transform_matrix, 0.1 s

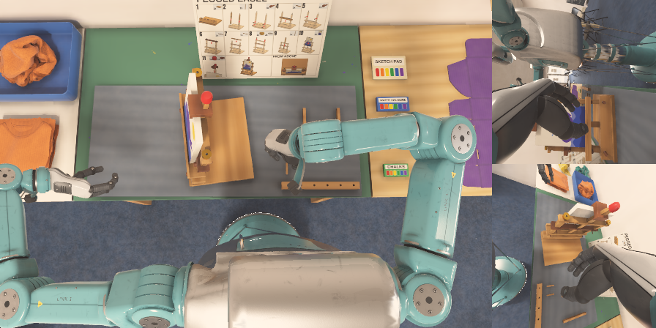R 325 -20 380, -23 -26 -94, 63 70 -35, 32, tips 15 24 124, 24 71 125, 6 71 125. L 314 460 238, 50 -47 -72, 51 84 -20, 36, tips 15 -21 125, 24 -72 126, 7 -72 126. Base. Camera 178 80 1154, 18 -1 -98, -1 -100 0
right matrix: -0.741 0.630 -0.232 0.325 0.671 0.695 -0.257 -0.020 -0.001 -0.346 -0.938 0.380; gripper: 0.032; thumb: 0.015 0.024 0.124; index: 0.024 0.071 0.125; middle: 0.006 0.071 0.125
left matrix: -0.703 0.505 0.501 0.314 0.265 0.839 -0.474 0.460 -0.660 -0.201 -0.724 0.238; gripper: 0.036; thumb: 0.015 -0.021 0.125; index: 0.024 -0.072 0.126; middle: 0.007 -0.072 0.126
base: 0.000 0.000 0.000

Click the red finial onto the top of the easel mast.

right matrix: -0.741 0.630 -0.231 0.325 0.671 0.695 -0.258 -0.020 -0.002 -0.346 -0.938 0.380; gripper: 0.033; middle: 0.006 0.070 0.125
left matrix: -0.747 0.425 0.512 0.318 0.237 0.889 -0.392 0.478 -0.621 -0.172 -0.764 0.249; thumb: 0.015 -0.022 0.125; index: 0.024 -0.073 0.126; middle: 0.007 -0.073 0.126
